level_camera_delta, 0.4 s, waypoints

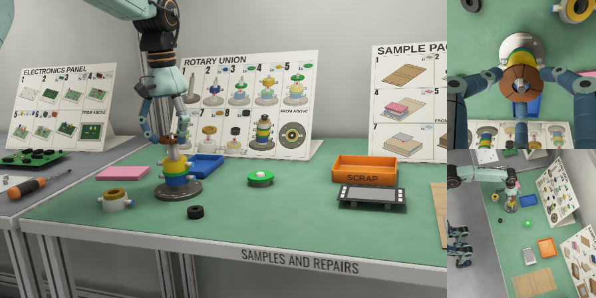R -133 220 879, 0 100 0, -61 0 79, 54, tips 0 -36 146, 31 17 146, -30 17 146. Camera 352, -3 28 96, 100 9 0

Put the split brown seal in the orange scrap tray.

R515469499501503498485t500511497i486492496m513493496
